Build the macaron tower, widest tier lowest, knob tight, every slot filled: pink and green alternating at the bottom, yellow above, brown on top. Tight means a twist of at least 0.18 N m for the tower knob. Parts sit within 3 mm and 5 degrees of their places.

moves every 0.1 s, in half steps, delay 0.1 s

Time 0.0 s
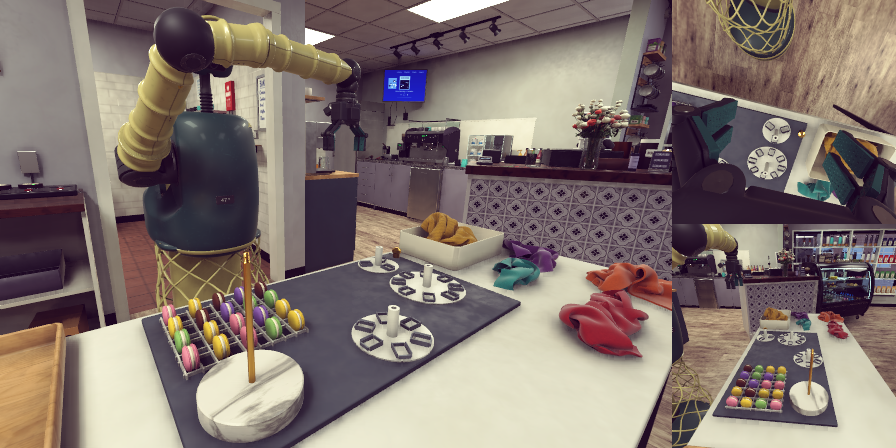C514 R509506518500600500582500557112e423451434

hold
B501500506
B502500521
R502500501 B503500539
R503502505 B504500550
B505500552
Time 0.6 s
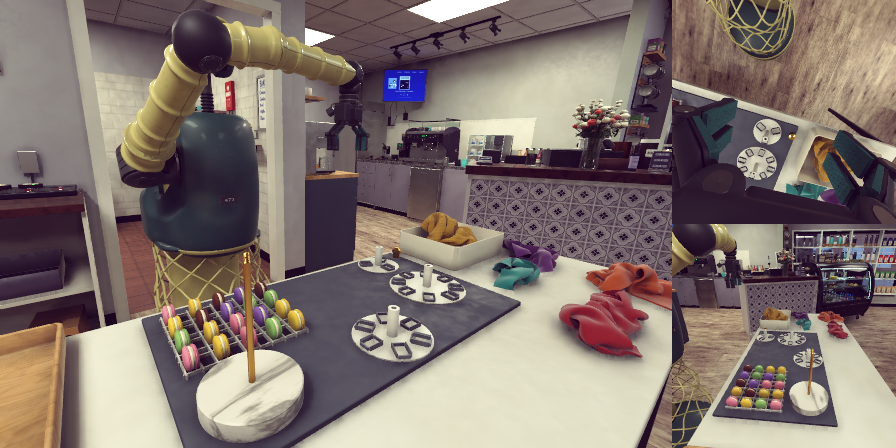C514 R513506528500600500577500564112e431451436

B504500546
B503500531
R498498499 B501500513
R497498497
R497498497
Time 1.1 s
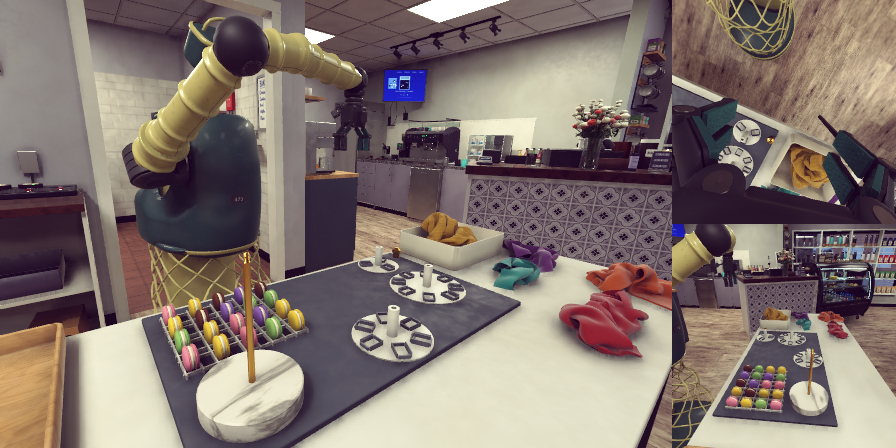C514 R517506542500600500569500573112e449451443

hold
hold
hold
hold
R494502477500502500460
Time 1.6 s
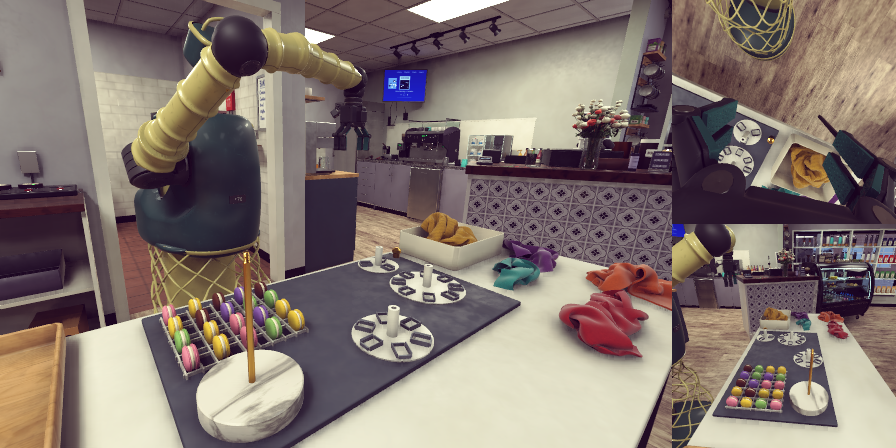C514 R516506542500600500569500572112e449451443

R489504449500504500460
R482506418500506500460
R475510401500508500460
R475512393500510500460
R475514393500510500472
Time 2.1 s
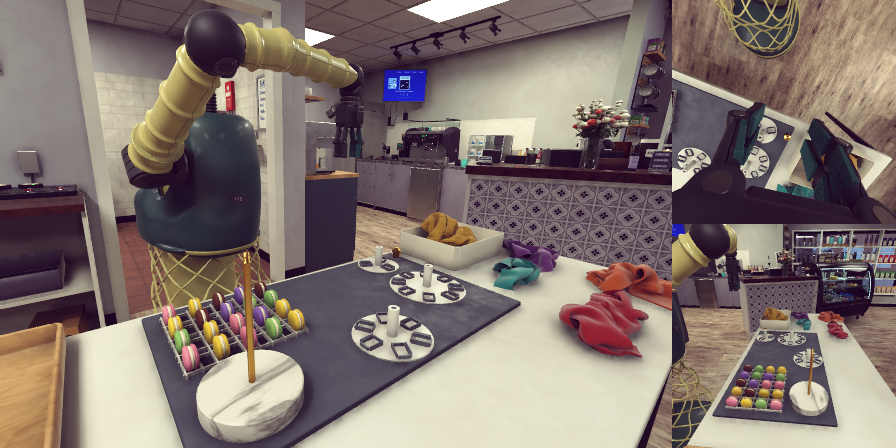C514 R512508523501600500573499569054e440453430

R475514393500510502500
R475514393499510502500
R475514391498512500500
R473514391498510500500
R473512391500510500500
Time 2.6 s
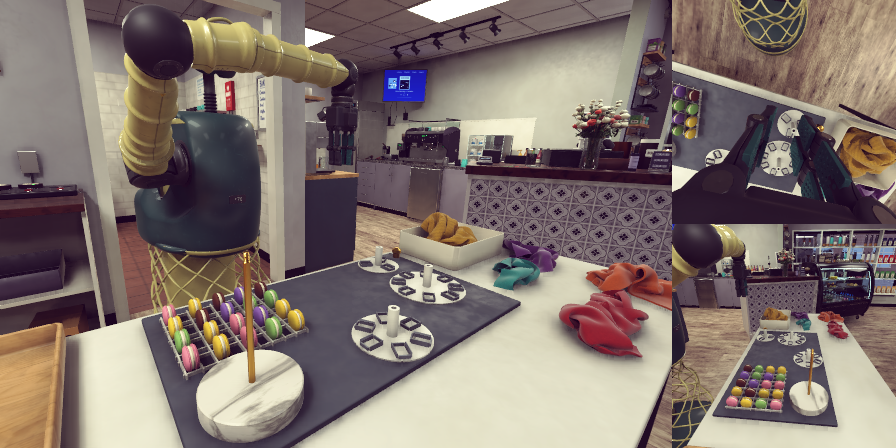C514 R505512493501600500579499561030e422458410

R473510393500510500500
R474510395498510500500
R474512397499510502500
R475512399499510502500
R474512397498510500500
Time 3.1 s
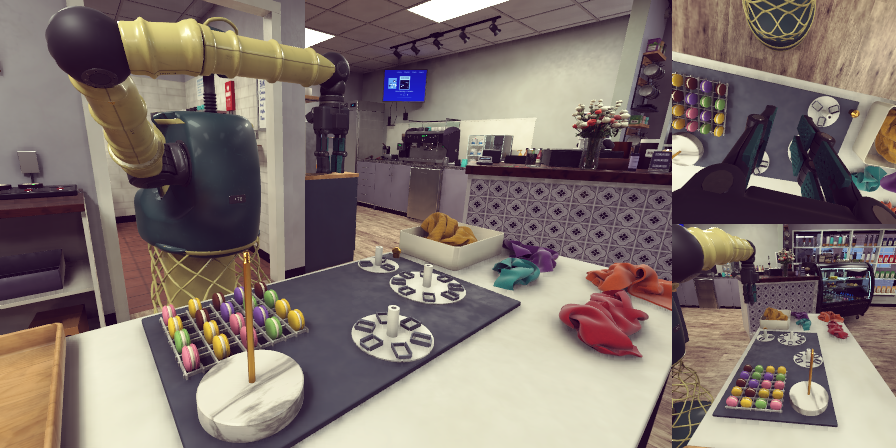C514 R498515463500600501585500553030e401465395

R474512395498512500500
R475514393500510500500e435532469
R477514392500510500500e439534472
R478516394498510500500
R477512399498510500500
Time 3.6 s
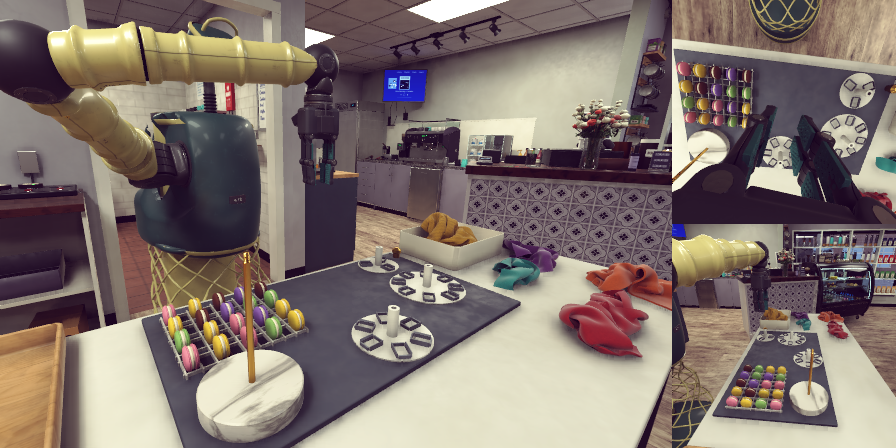C514 R491519434500600501590499544030e383473386

R477510399498510500500
R476512397498510500500
R476516395498510500500
R476512397498510500500
R476510397498512500500e460524489
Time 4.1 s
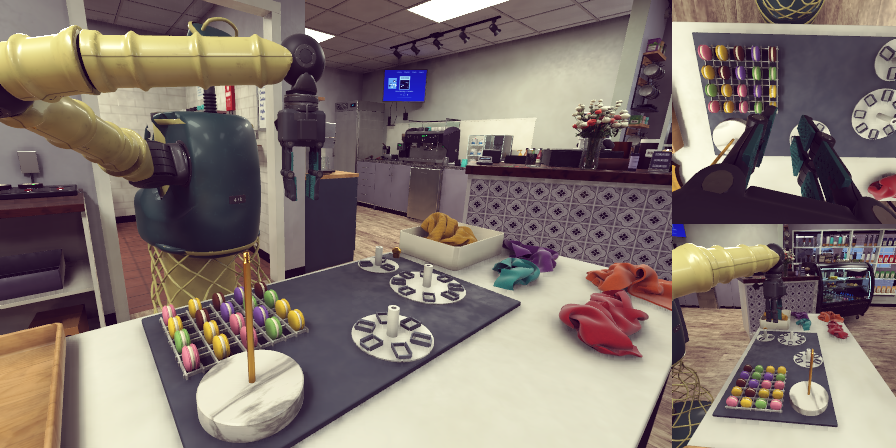C514 R484523405500600501593500536030e368479382

R476512395498512500500
R475516393500510500500
R478516394500510498500
R480512394498510499500
R480510396498510500500
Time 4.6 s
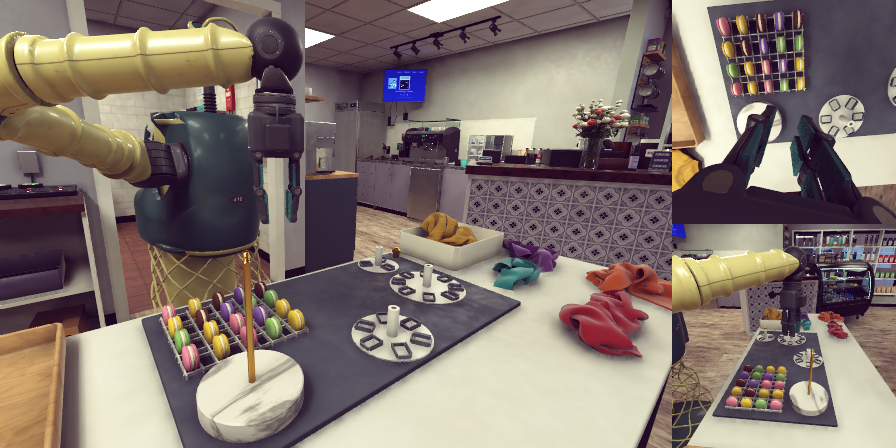C514 R478527375501600501597499526030e359485380

R480510402498510500500
R482508420498508500500
R488506443e497514497
R495502472498502499500
R500500494
